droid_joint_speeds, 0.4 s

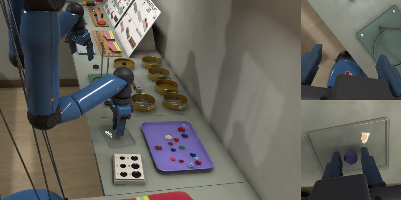R joints -23 -7 110 0 -103 22, 367 -96 33, 0 0 -100, 1 -100 0, 34. L joints 35 -9 127 0 -103 0, 353 408 121, 21 15 -97, 57 -82 0, 94. Torso joints 720. Base. Camera -87 -1219 870, 39 77 -50, 91 -39 12

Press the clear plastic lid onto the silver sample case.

[0.00, 0.00, -0.05, 0.00, 0.05, 0.00, 0.64, 0.00, 0.00, 0.00, 0.00, 0.00, 0.00, 0.00, 0.000, 0.000, 0.000, 0.000]
